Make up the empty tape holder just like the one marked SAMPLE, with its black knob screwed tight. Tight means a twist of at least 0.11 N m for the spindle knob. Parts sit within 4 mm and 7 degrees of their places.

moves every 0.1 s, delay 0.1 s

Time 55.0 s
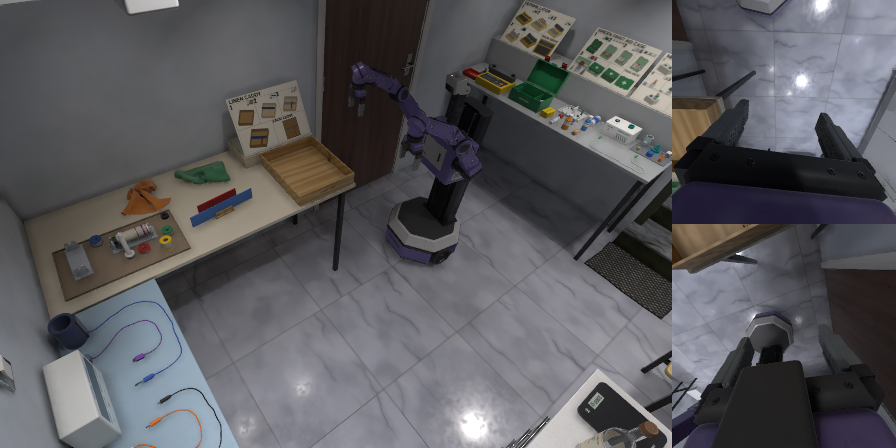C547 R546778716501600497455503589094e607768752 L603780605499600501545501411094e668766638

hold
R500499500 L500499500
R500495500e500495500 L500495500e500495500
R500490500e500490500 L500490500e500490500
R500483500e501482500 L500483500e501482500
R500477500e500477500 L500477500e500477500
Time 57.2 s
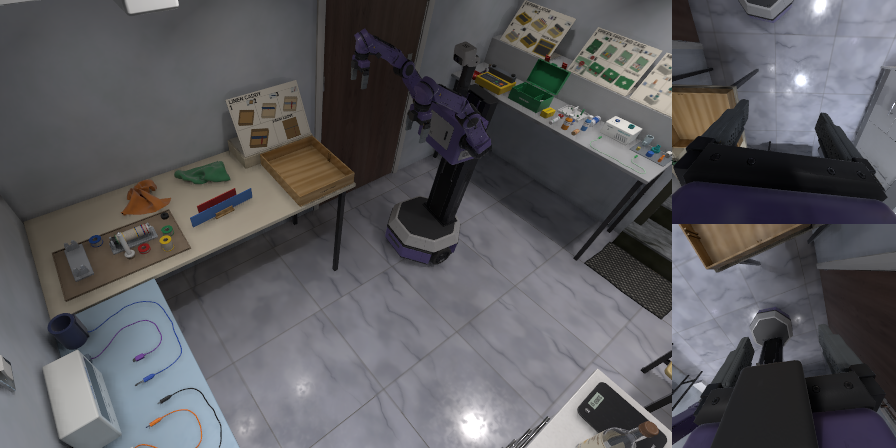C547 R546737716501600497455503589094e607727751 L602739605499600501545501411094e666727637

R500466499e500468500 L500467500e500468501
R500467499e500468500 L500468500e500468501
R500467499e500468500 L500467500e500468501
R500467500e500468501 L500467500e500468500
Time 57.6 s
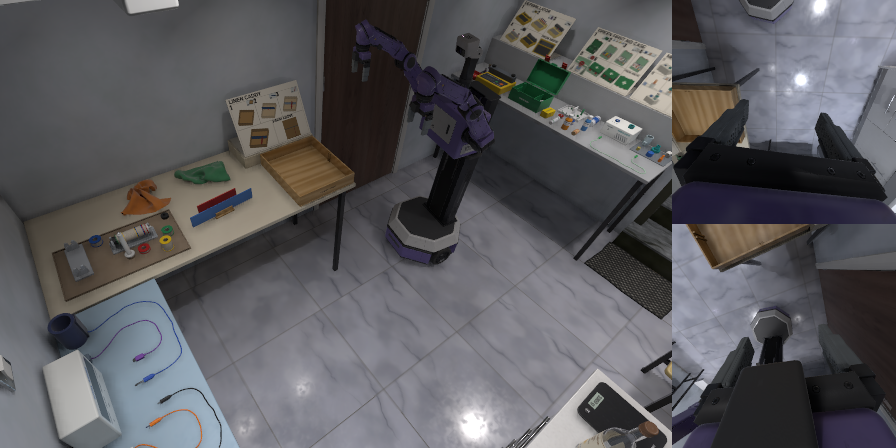C547 R546727716501600497455503589094e607717751 L602729605499600501545501411094e666717637

R500468500e499468502 L500468500e502467500
R500472500e500467504 L500472500e506464502
R499478500e501471505 L500478500e507468502
R500484500e501479504 L500485500e505476502
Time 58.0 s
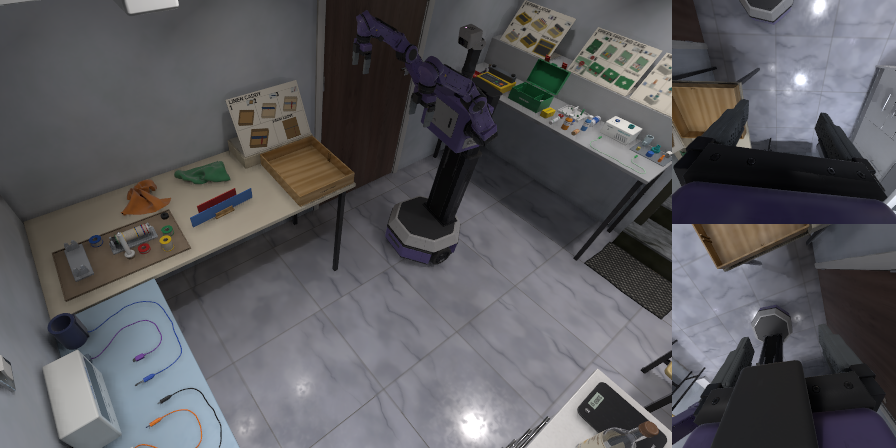C547 R546718716501600497455503589094e607707751 L602720605499600501545501411094e667706637

L500491500
hold
hold
hold
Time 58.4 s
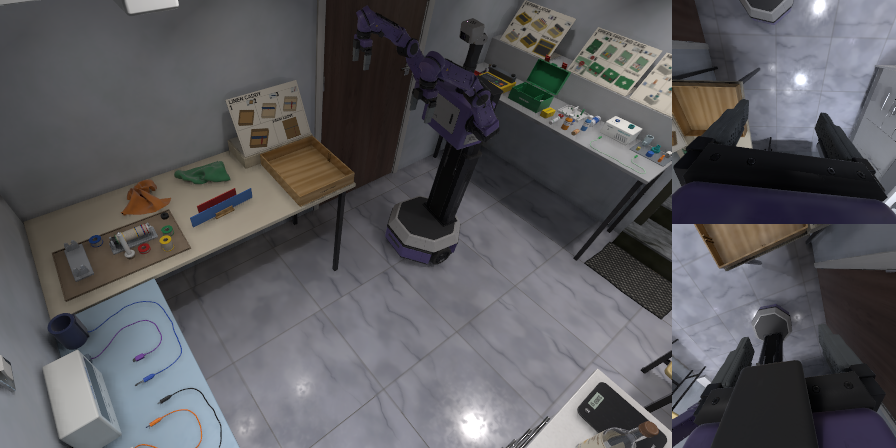C547 R546715716501600498455503589094e607705752 L602717605499600501545501411094e667703637

hold
L501499501
hold
hold
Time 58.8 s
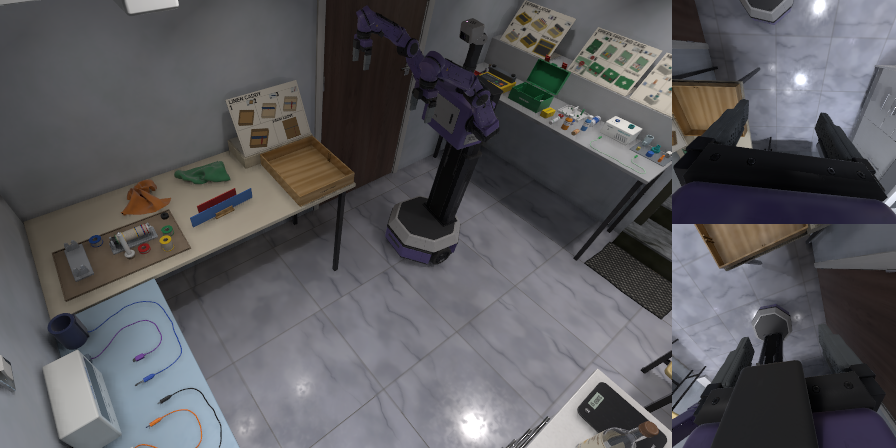C547 R546715716501600497455503589094e607705752 L602717605499600501545501411094e667703638

B503500504
B508500510
B515500519
B522501527
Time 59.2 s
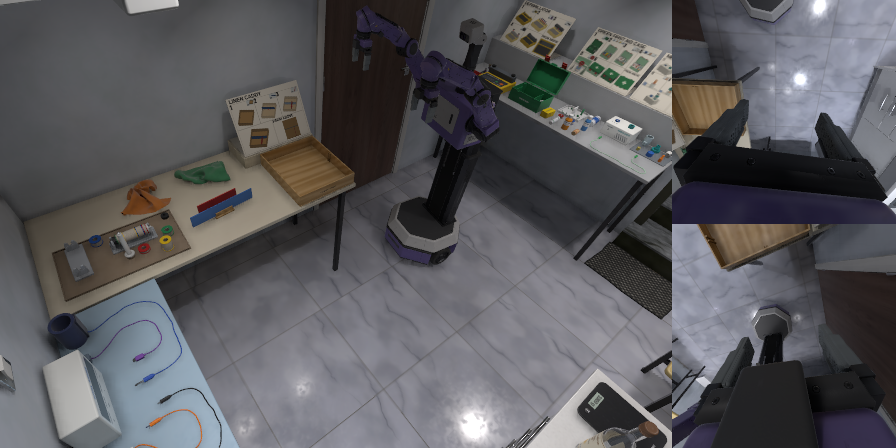C547 R544714711501600497453503588094e604704748 L603716603499600501548501412094e667703636

L498502496 B528501535
R498501496 L499502496 B534501542
B539502548
L501500499 B544502556
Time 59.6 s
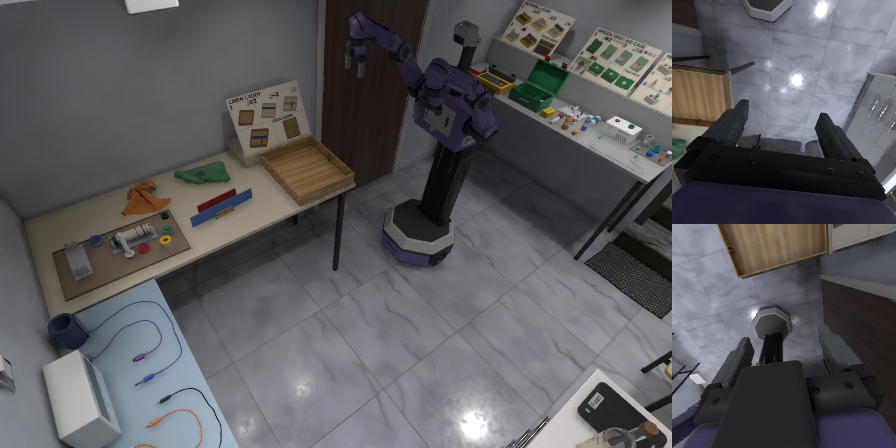C547 R534715687502600497443503582094e590705731 L606717586499600501557501418094e666703627

R500500498 B549503561
B554503566
B558504572
B562504576
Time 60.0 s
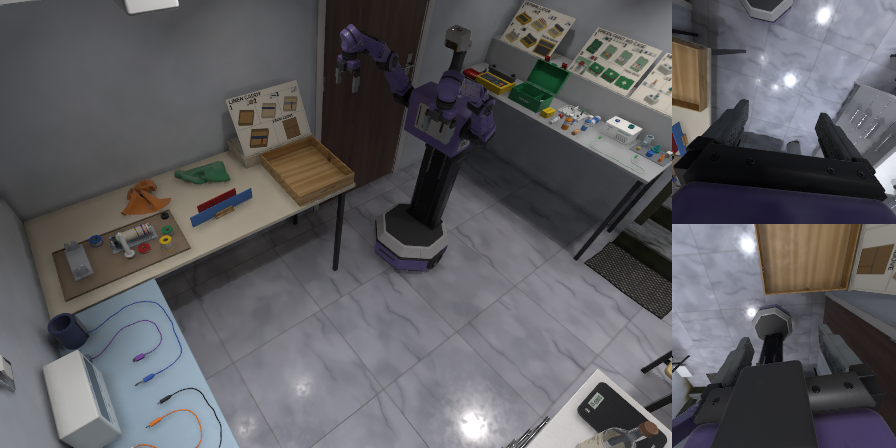C547 R525715647502600498428503570094e572705700 L615716561499600501572501430094e666703612

R501500498 B565505581
L502500499 B567505583
B569506586
L503500499 B570506586
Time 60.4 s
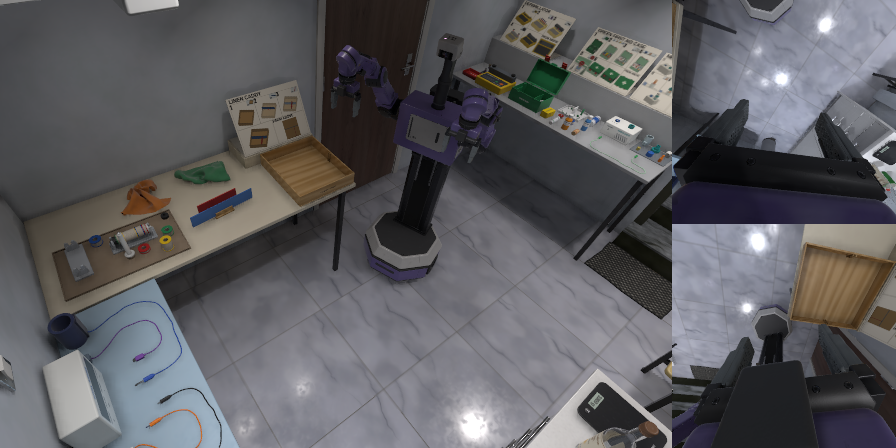C547 R525715594503600499414503551094e558705657 L633717532499600501586501449094e671703594

R502499499 B571506588
B571506587
B571506587
B570506586
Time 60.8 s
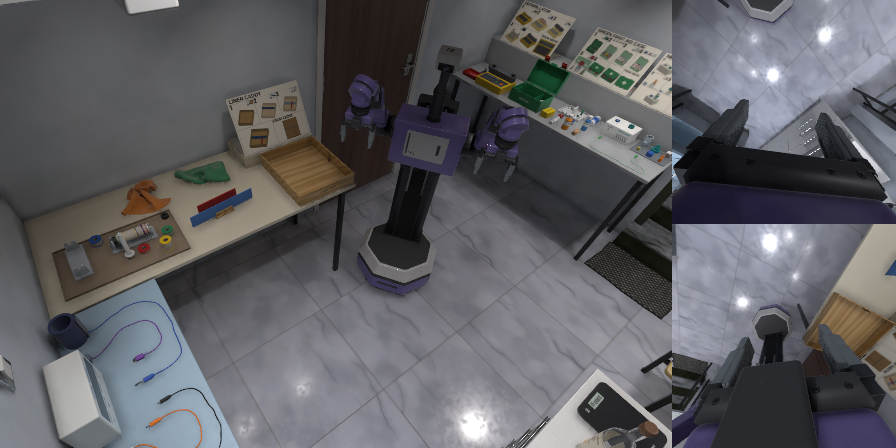C547 R539715539503600499404503528094e555705609 L659717507499600500596501473094e680703576

B569506584
B567506581
B563505577
B560505573
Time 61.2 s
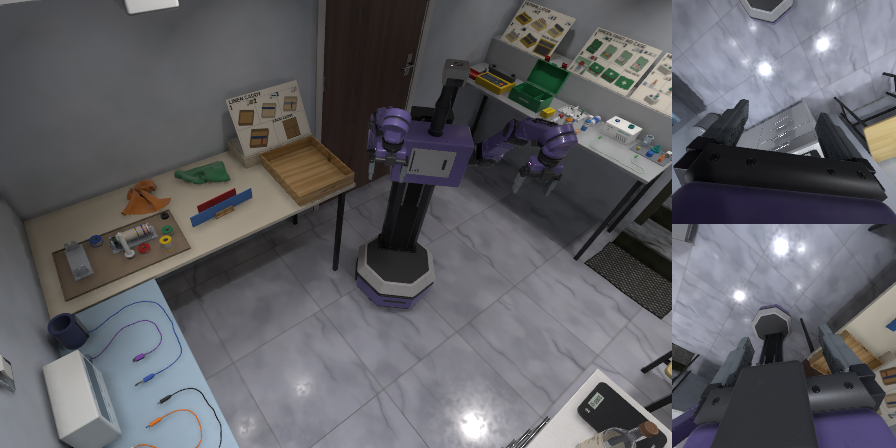C547 R564715493503600500400503504094e563705564 L688717489499600500600501496094e692703562

B556504569
B552504564
R500499502 B547503558
L499499502 B543503552
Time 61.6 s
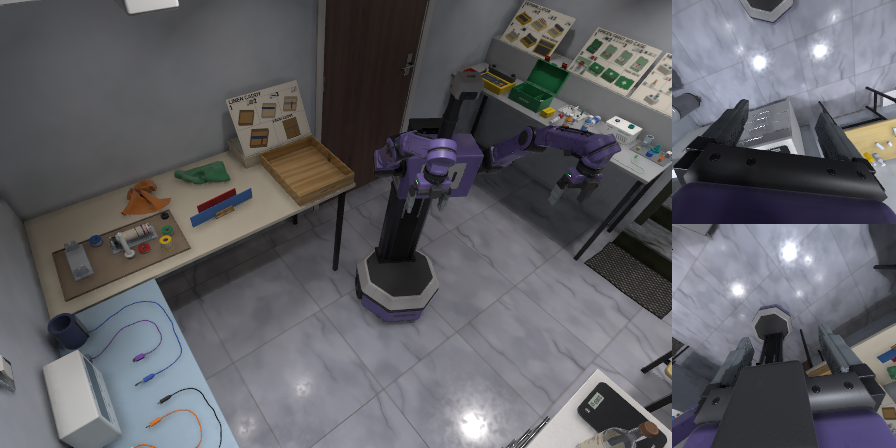C547 R592715461503600501401503485094e577705531 L714717481499600500599501515094e704703553

B537502544
B531502537
R498499502 L498499502 B525502529
L498499502 B519501521
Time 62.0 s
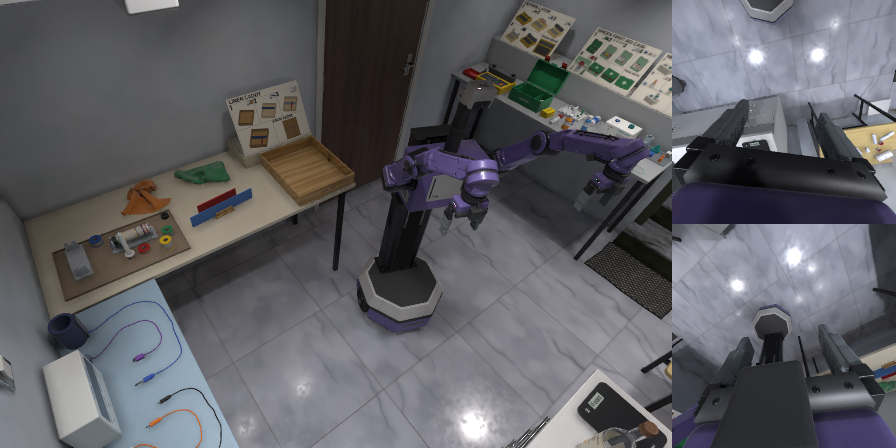C547 R612715444503600501404503473094e588705512 L731717479498600500596502527094e712703549

B513501512
R496499502 L497499500 B506501506
B503501502
B503501497
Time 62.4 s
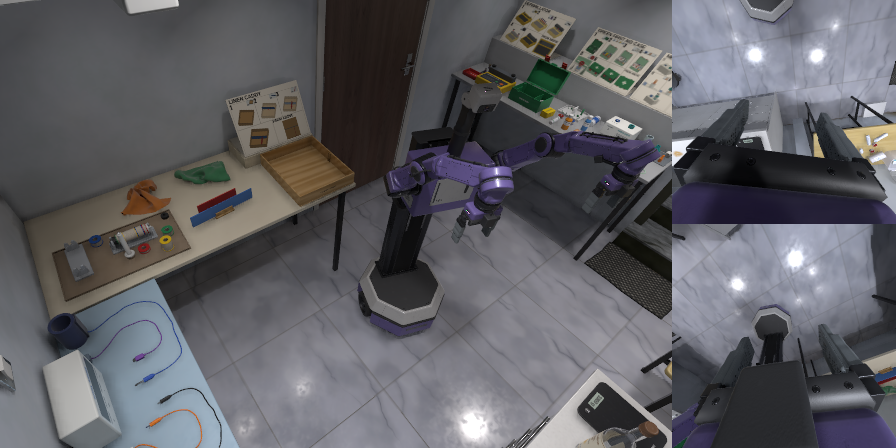C547 R615715440503600501404503471094e590705508 L734717477499600500596501529094e714703547

B506501493
B509501486
B513501480
B516501474
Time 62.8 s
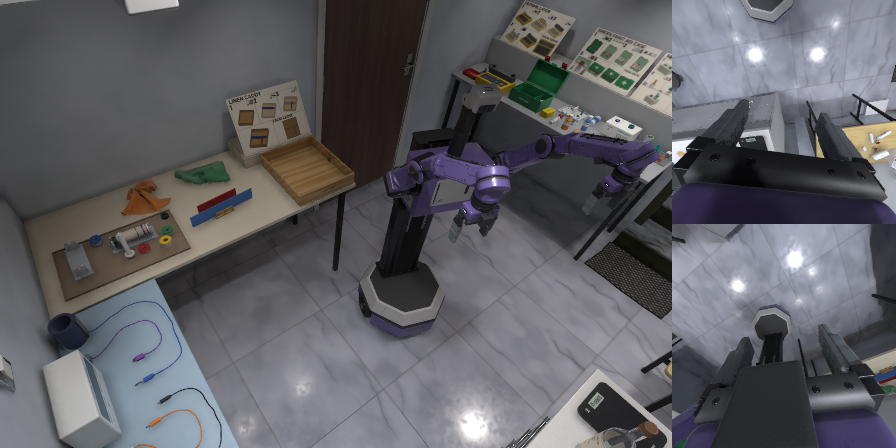C547 R613714438503600501404503474094e589704506 L732717471499600500596502526094e713703541

B519500468
B523500462
B526500456
R499500499 B529499451
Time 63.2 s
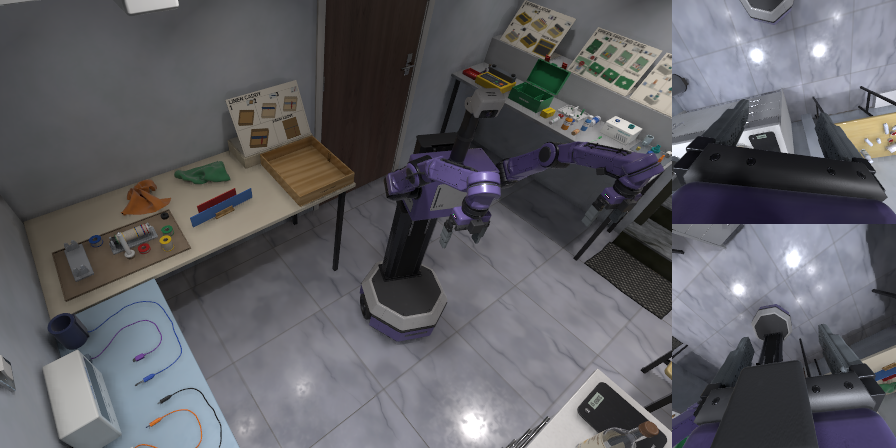C547 R603714432503600501402503481094e585704501 L725716456499600500598501519094e712703527

L500501498 B531499444
L498500498 B535498440
B537497436
B540497432
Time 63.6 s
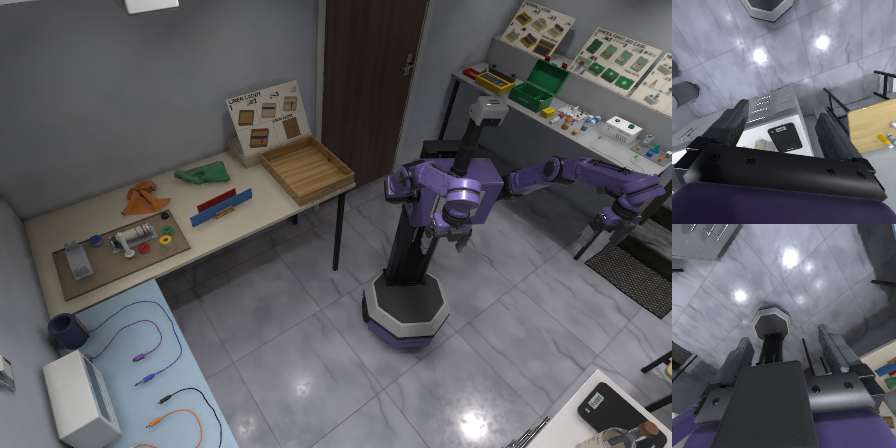C547 R585714425503600500400503496094e577704495 L709717431498600500600502505094e706703503

B543496432
L499500500 B546496429
B548496426
B549495425
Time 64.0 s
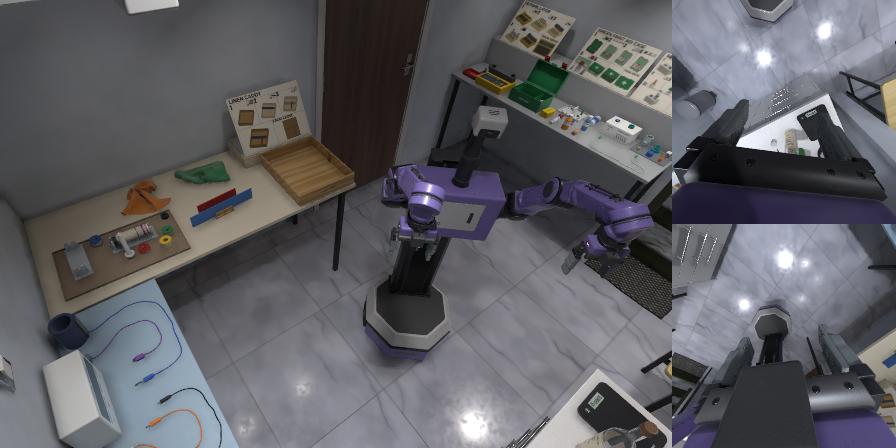C547 R560714419503600500401503514094e565704490 L683717402498600500599502486094e693703473

B551495422
B554494421
R498500501 B556494421
B557494420
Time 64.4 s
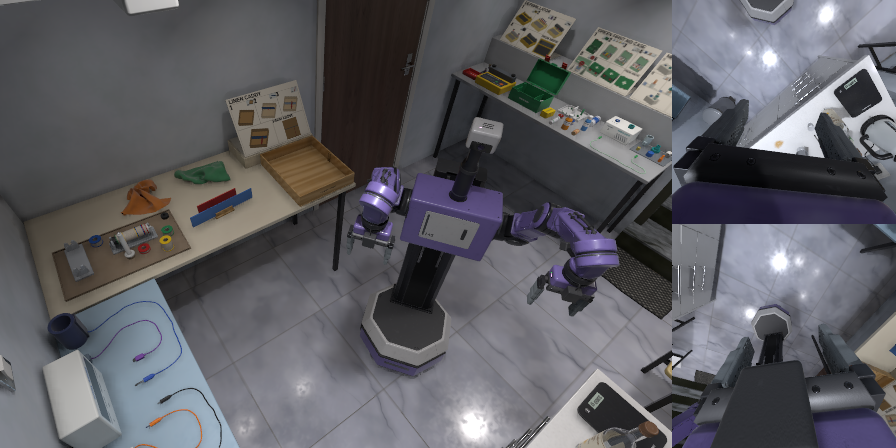C547 R528714419503600499407503536094e550704487 L644717374499600501593502464094e671703441

B558494420
B560494417
R499500502 B561494416
L498499501 B562494415
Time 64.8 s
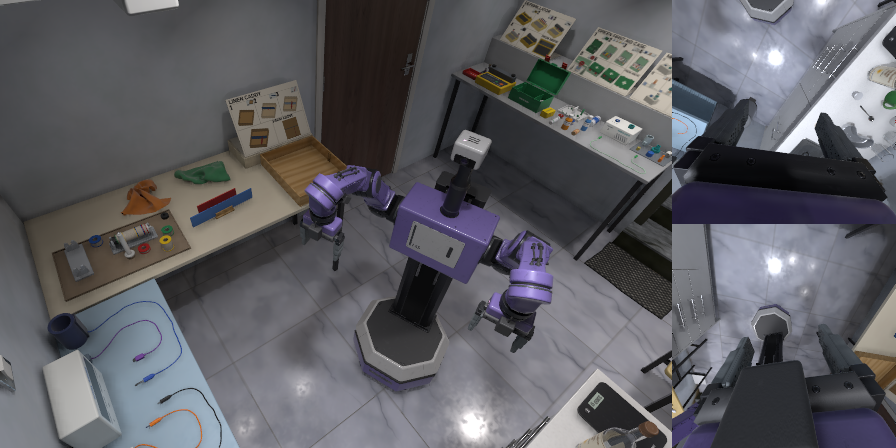C547 R495714425502600499418503558094e532704486 L597717354499600501582502443094e639703413

B563494413
B564493412
B564493411
B564493412
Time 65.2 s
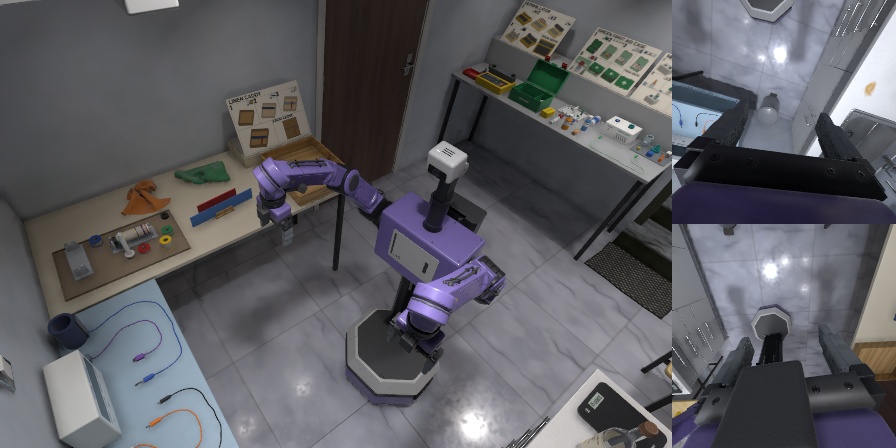C547 R462715440502600498436503577094e514704490 L542717346499600501564502423094e598703392

B564494412
B564493411
B564493411
B564494412
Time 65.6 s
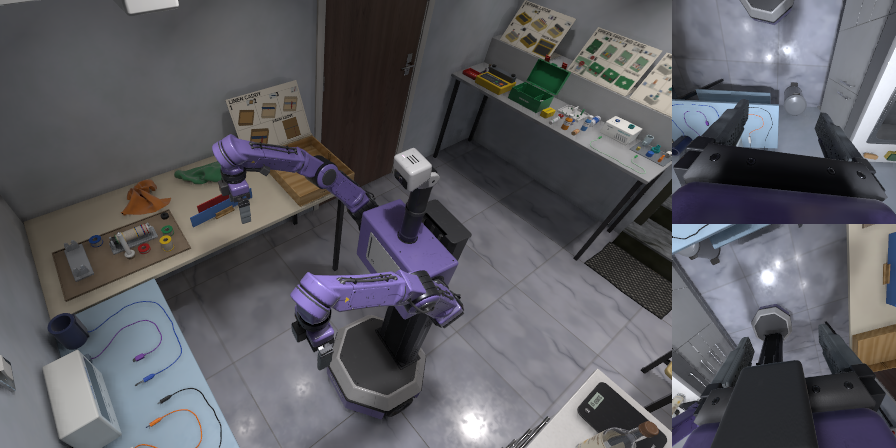C547 R435714465501600498459503591094e498704499 L486717353499600502541502409094e552703382

B564494415
B563494415
B562494416
B561495418
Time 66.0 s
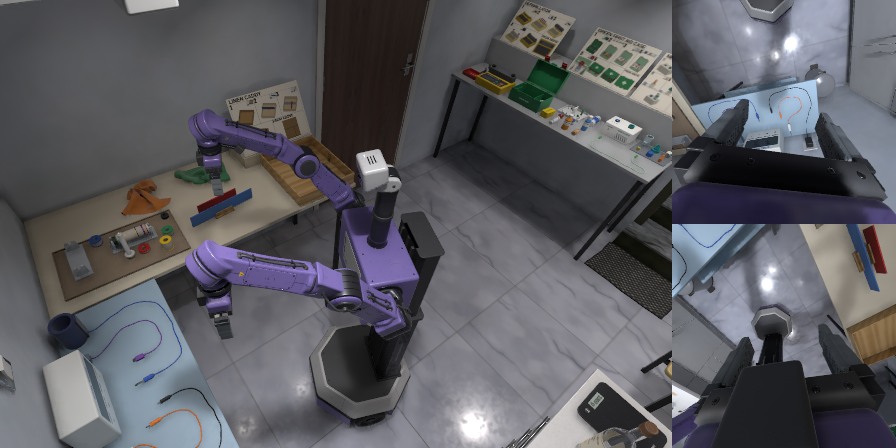C547 R414715495501600497484503599094e484704512 L434717373500600502517502401094e506703384

B560495419
B559495421
B558496422
B556496425
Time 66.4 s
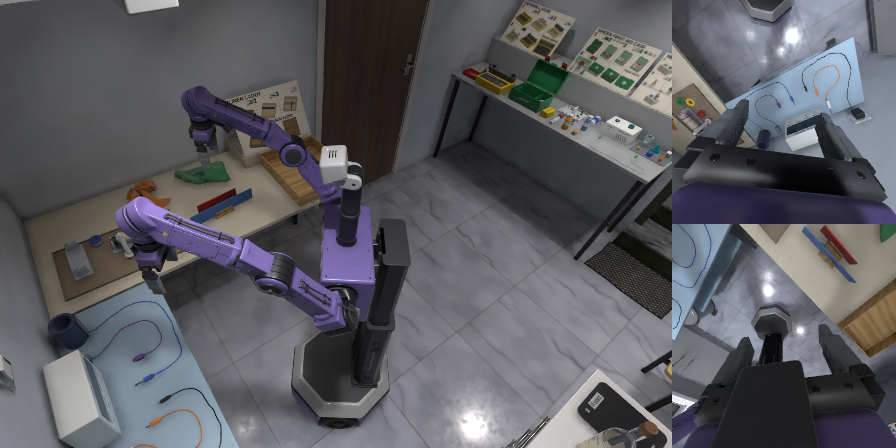C547 R402715528500600497508503600094e474704527 L393717404500600501492501400094e465703398

B555496426
B553496428
B551497432
B548497435
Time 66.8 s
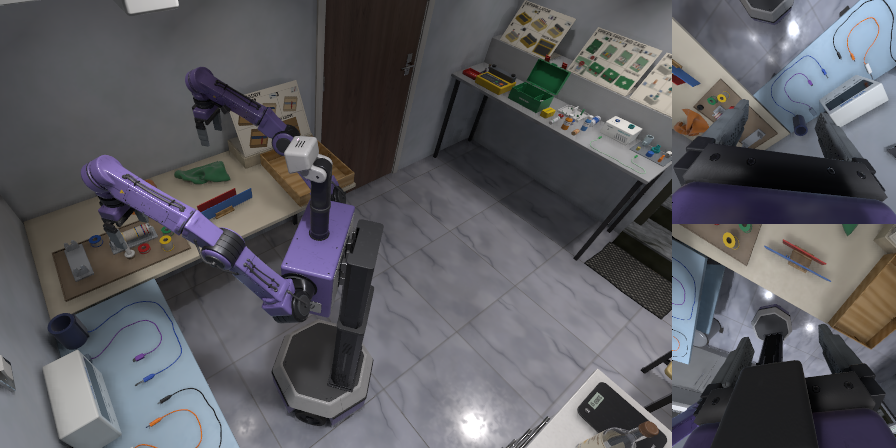C547 R399715559499600497530503595094e469704542 L362717440501600501470501405094e431703418

B547497437
L502499499 B545498440
B542498444
R500500500 B539498446
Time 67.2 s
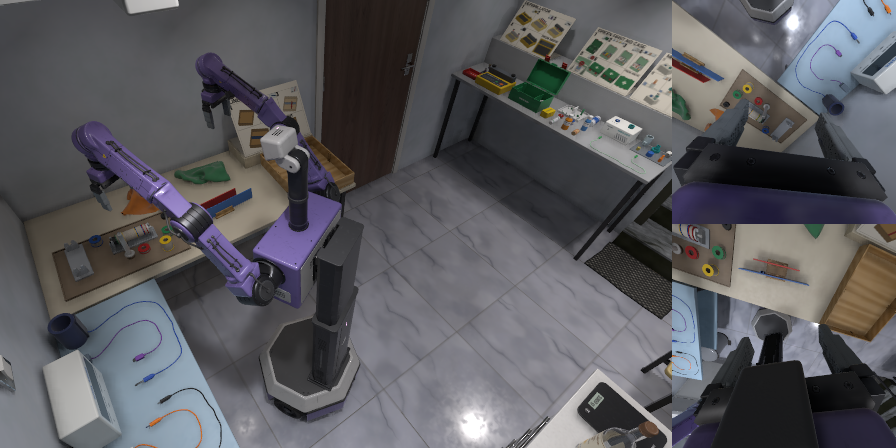C547 R401715584499600497547503588094e467704555 L344717475501600501453501412094e408703440

B537498449
B535499454
B532499458
B529499461
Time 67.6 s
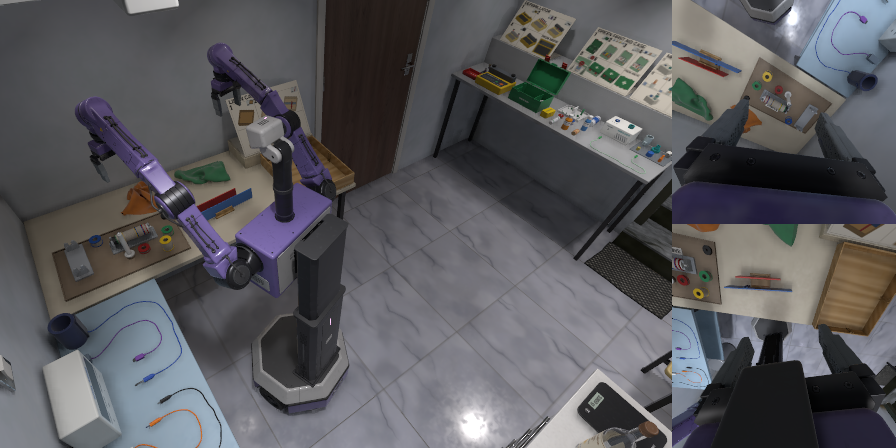C547 R407715604498600497559503581094e467704565 L334717504501600501441501419094e392703460

L500500498 B526499464
R501499499 B523500469
B520500473
R500499498 B517500476
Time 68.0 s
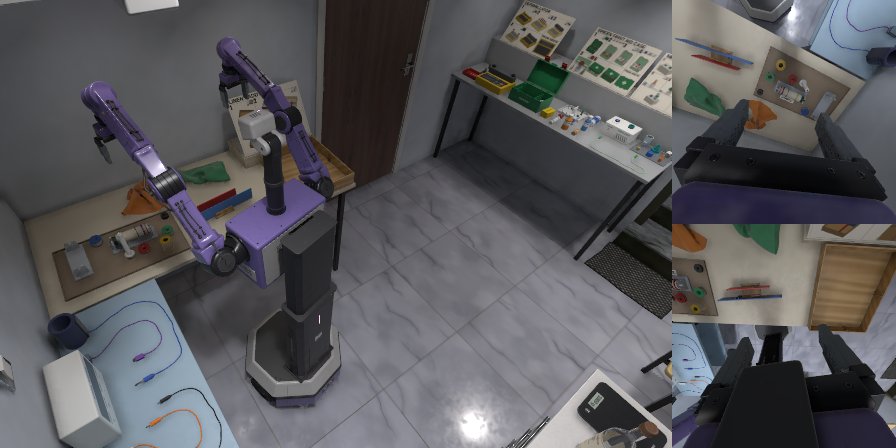C547 R412715617498600498567503575094e468704572 L330717524501600501434501425094e383703474

B514500479
B511500484
R500500499 L501499499 B508500488
B504500492
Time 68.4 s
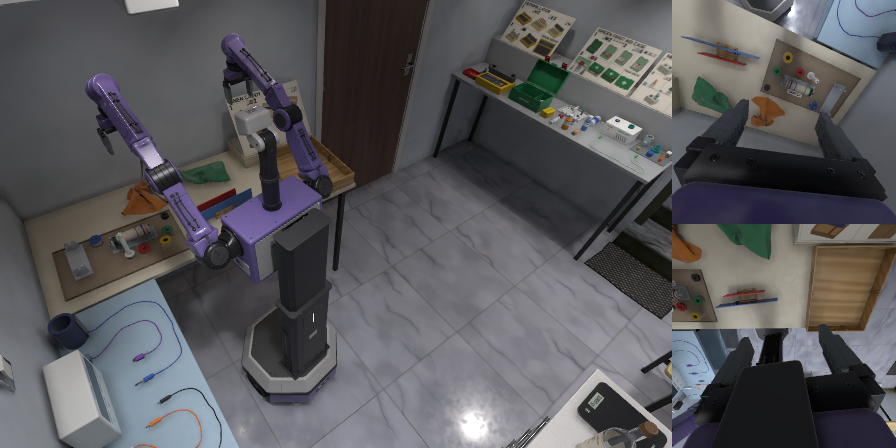C547 R414715622498600498570503571094e468705576 L328717533501600501430501428094e379703482

hold
hold
hold
hold
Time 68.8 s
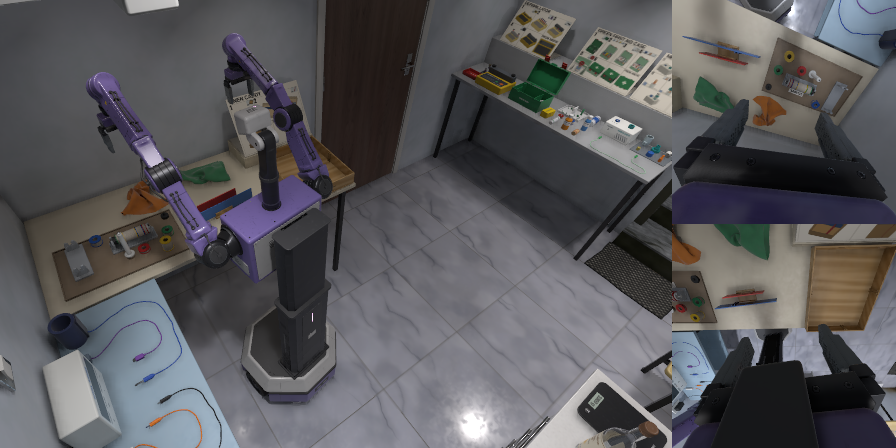C547 R415715622498600498570503571094e468705576 L328717534501600501430501429094e379703482

hold
hold
hold
R500499499 L500500499
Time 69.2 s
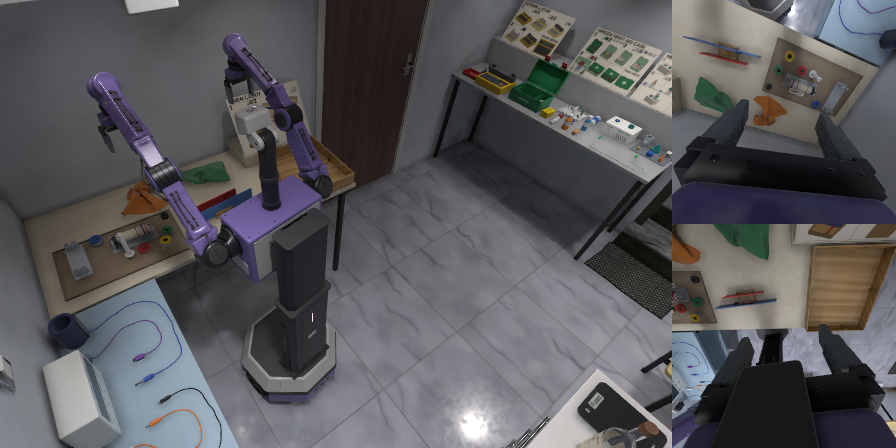C547 R415715623498600498570503571094e468705576 L328717534501600501430501429094e379703483

hold
hold
hold
L499506499499500499460
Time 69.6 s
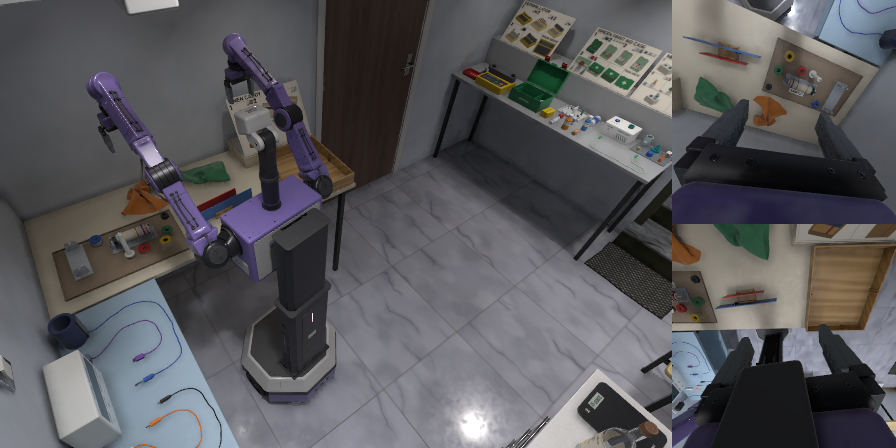C547 R415715623498600498570503571094e468705576 L328717534501600501430501429094e379703482

L499514497498501498500
L497529494497502497500
L495544491495503495500
L493559488494504494500
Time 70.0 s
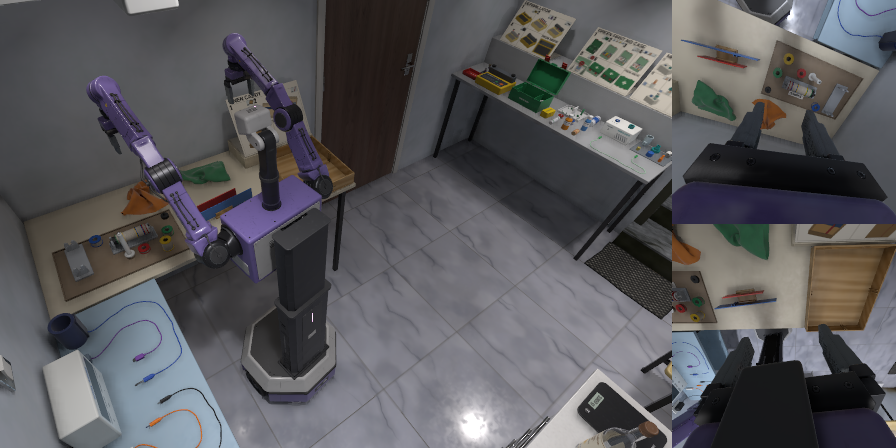C547 R415715623498600498570503571094e468705576 L327723533504600498429501430054e380701480

L491568487493504493500
L490572487492504492500
L490573488492505492500
L490573487491505492500
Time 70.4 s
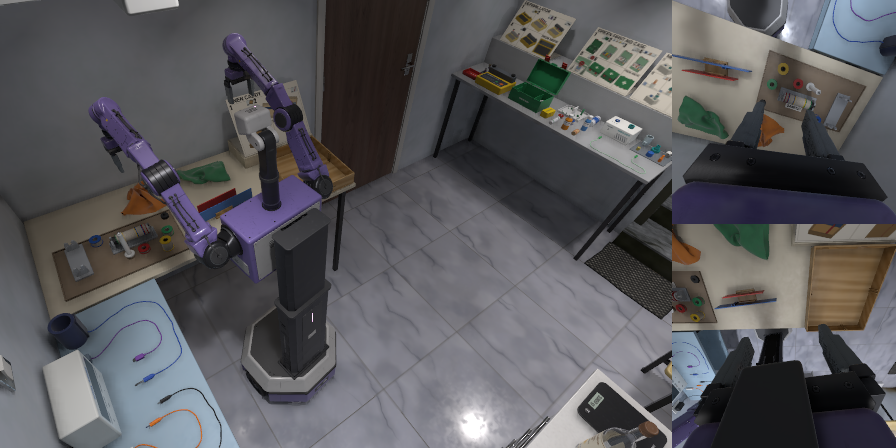C547 R415714623498600498570503571094e468705576 L325745529512599489426502433054e378701477

L490574486491505492500
L489575484491504493500
L488575484491504493500
L489573486491504493500
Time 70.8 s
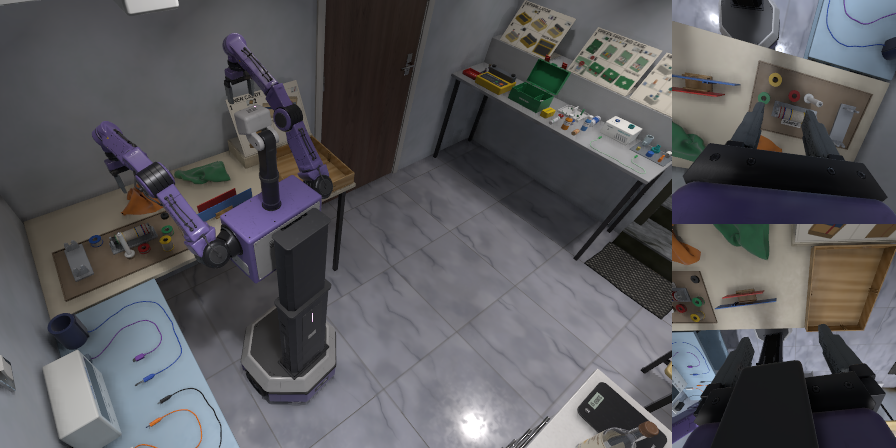C547 R415715623498600498570503571094e468705576 L321767525519596479423501436054e372705479

L491572488491505493500
L492571489491505493500
L491571489491505493500
L491571488491505493500
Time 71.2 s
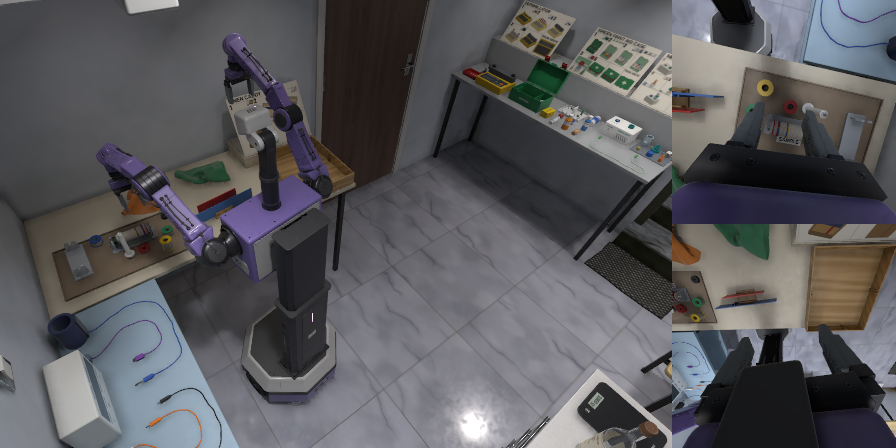C547 R415715623498600498570503571094e468705576 L319789521525592469420501440054e365714484

L491571487491504493500
L491572486491504494500
L490572487492504494500
L491568489492504495500
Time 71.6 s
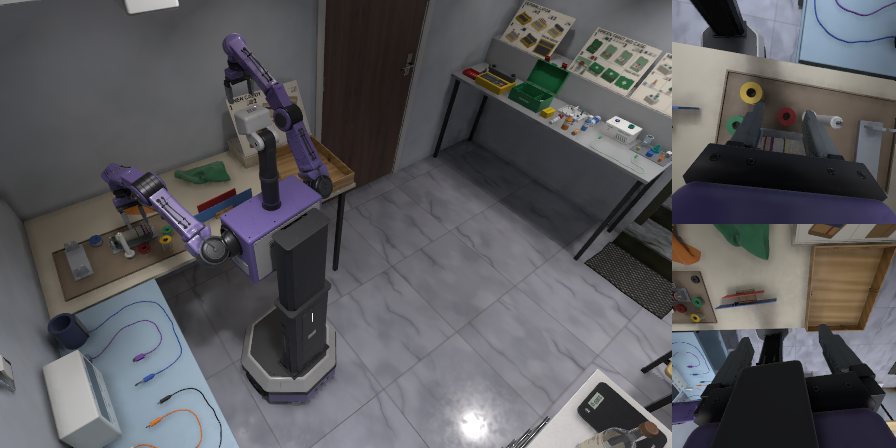C547 R415714623498600498570503571094e468705576 L316811517530586459418501443054e358728490

L493560491494503496500
L496549494495503498500
L497537496497502499500
L498525498
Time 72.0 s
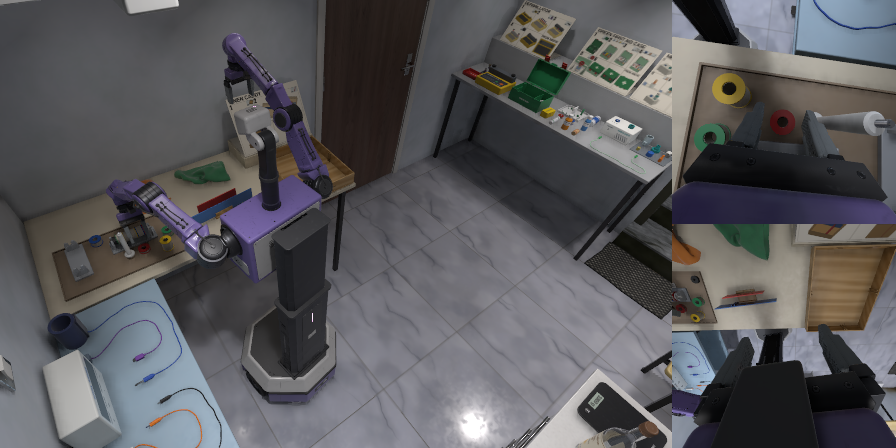C547 R414715623498600498570503571094e468705576 L314828514532582452416501446054e355741495

L498516499
L499509500
hold
hold
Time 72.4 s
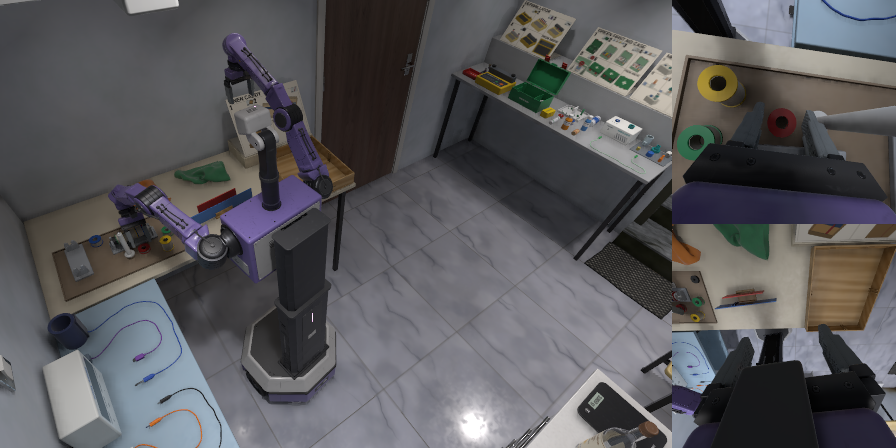C547 R415715623498600498570503571094e468705576 L313832514531582452416501446054e354745495

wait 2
L500505499
L499511498
L499516498
L499518498
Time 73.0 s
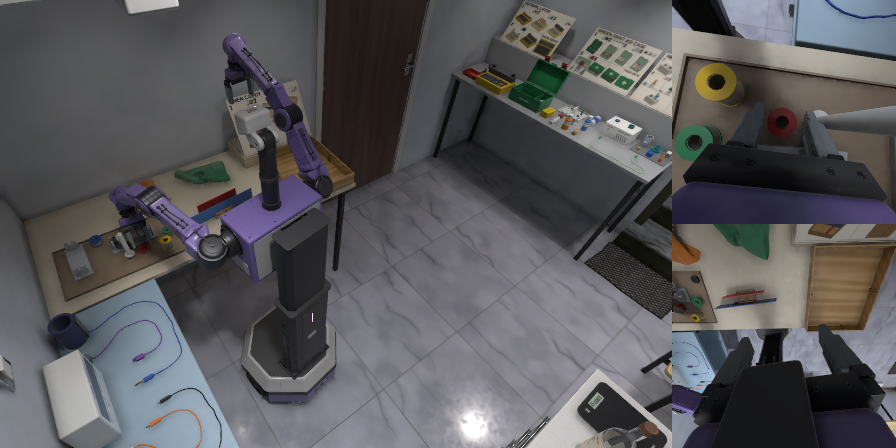C547 R415715623498600498570503571094e468705576 L313834514531582452416501447054e354746495

L500516499
L500512500
hold
L500503500500500500482
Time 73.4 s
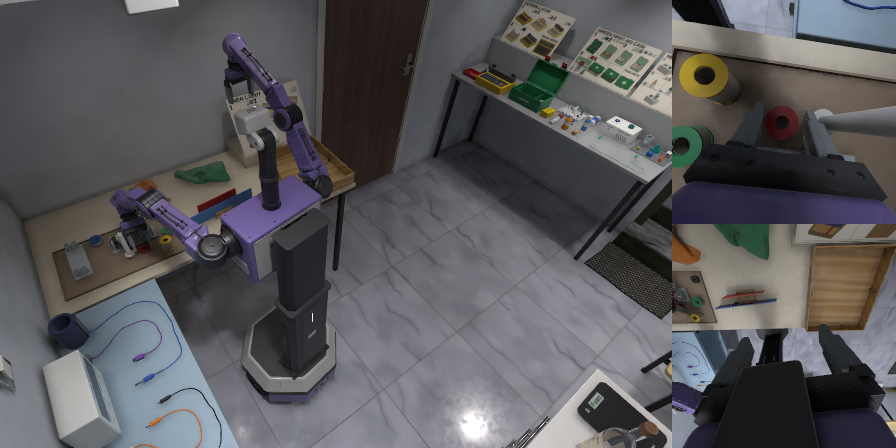C547 R415714623498600498570503571094e468705576 L313838514531582452416501446054e353749496

hold
hold
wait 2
L501496499
L501489499
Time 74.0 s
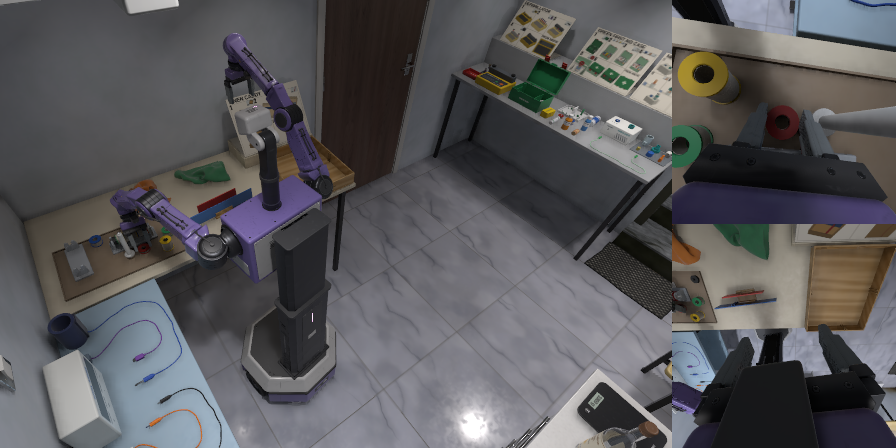C547 R415714623498600498570503571094e468705576 L313838514531582453416501446046e353749496

L502479498e500484494
Re500500500 L501468498
L501454499
L500442500
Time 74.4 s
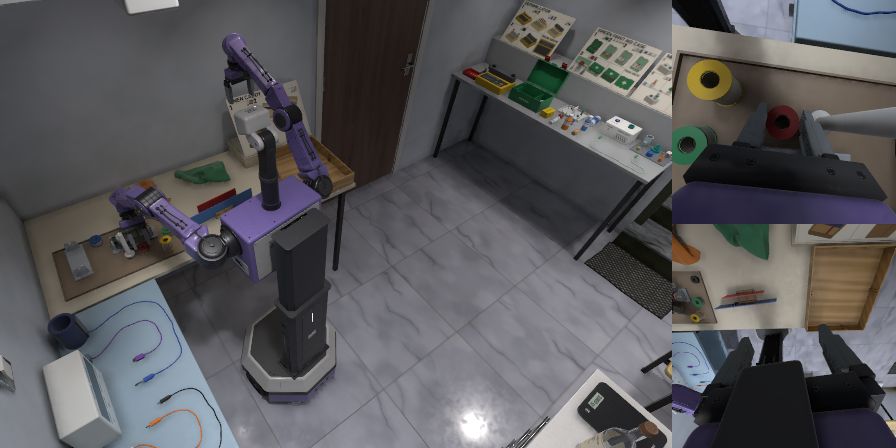C547 R415715623498600498570503571094e468705576 L313832513531582452416501446046e354743494

L500433500500499499500
L499427498500498499500
L499425496500492499500
L497428495500484499500
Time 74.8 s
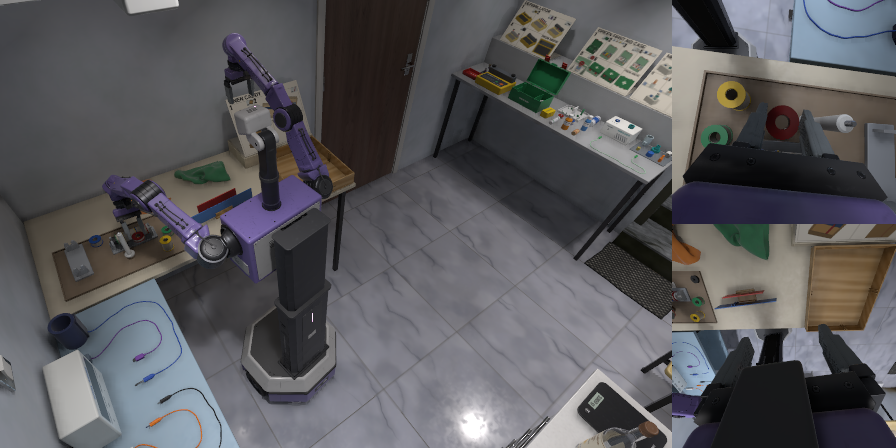C547 R415715623498600498570503571094e468705576 L313812513532582453416501446046e356732490

L496440494500473500500
L494455493499465499500
L492473493499459499500
L490486494500457499500
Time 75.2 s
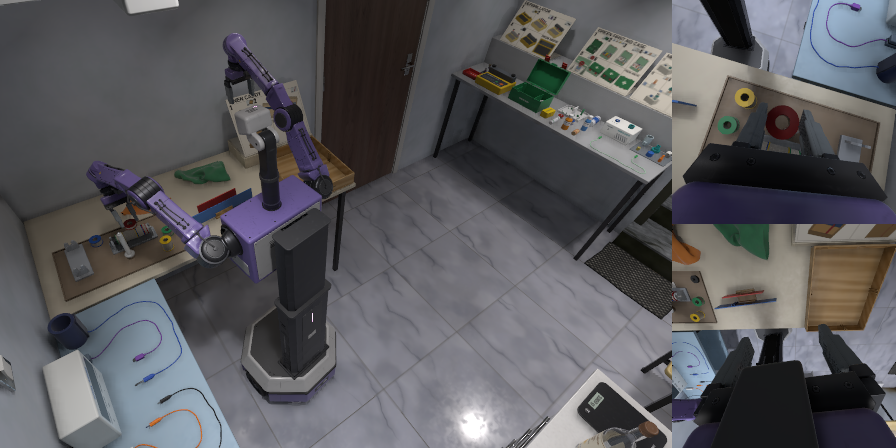C547 R415714623498600498570503571094e468705576 L312794512543582463434501425046e355729486

L490494495500456499500
L490496496500456500500
L490498496500455500500
L489498495500455500500
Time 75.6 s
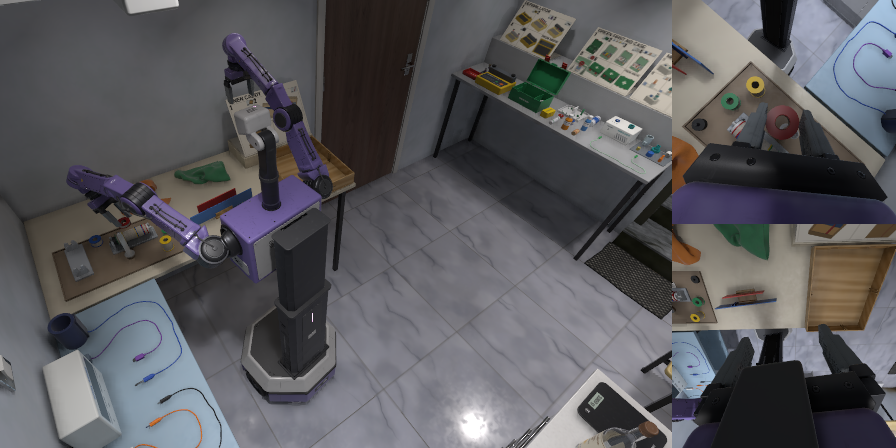C547 R414715623498600498570503571094e468705576 L310792510556582486474501403046e352730480

L489499495500455500500
L488500495500456500500
L489504495500458500500
L490508495500462500500
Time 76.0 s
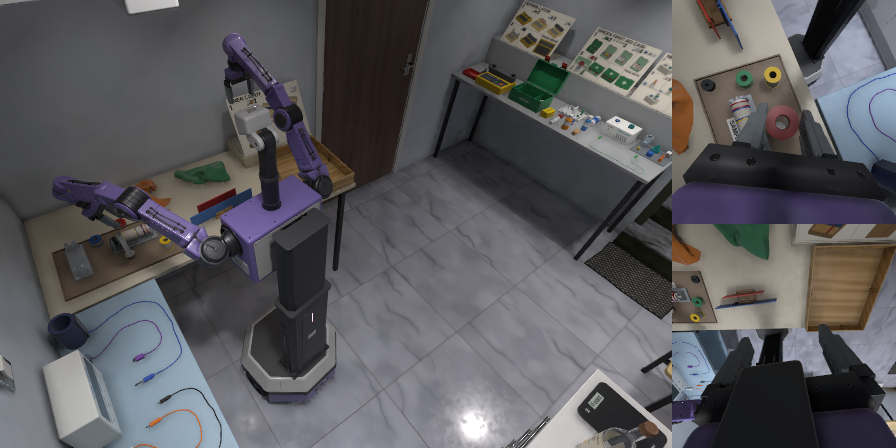C547 R415715623498600498570503571094e468705576 L307792509556582513521501402046e351726472

L492512496500470500500
L494514497500479500500
L496513498500487500500
L498511500
